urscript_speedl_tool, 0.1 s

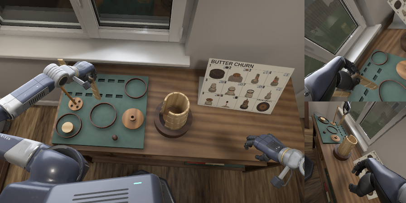R 388 842 145, 0 100 0, -54 0 84, 32, tips 15 23 124, 24 70 126, 6 70 125, -10 40 66, -22 38 59. L -283 898 486, 0 100 1, -45 0 -89, 5, tips 15 -37 124, 25 -57 126, 7 -57 125, -10 -42 56, -22 -42 51. Base. Camera 1195, 0 92 39, 100 0 0

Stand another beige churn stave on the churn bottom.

speedl(in_tool([0.000, 0.000, 0.000, 0.00, 0.00, 0.00]), a=5) # right
rq_move(171) # right
set_thumb([0.000, 0.000, 0.000]) # right
set_index([0.000, 0.000, 0.000]) # right
set_middle([0.000, 0.000, 0.000]) # right
set_ring([0.000, 0.000, 0.000]) # right
set_little([0.000, 0.000, 0.000]) # right
speedl(in_tool([0.265, -0.031, 0.008, 0.02, 0.02, 0.49]), a=5) # left
rq_move(255) # left
set_thumb([0.000, 0.000, 0.000]) # left
set_index([0.000, 0.000, 0.000]) # left
set_middle([0.000, 0.000, 0.000]) # left
set_ring([0.000, 0.000, 0.000]) # left
set_little([0.000, 0.000, 0.000]) # left
set_base([0.000, 0.000, 0.00])
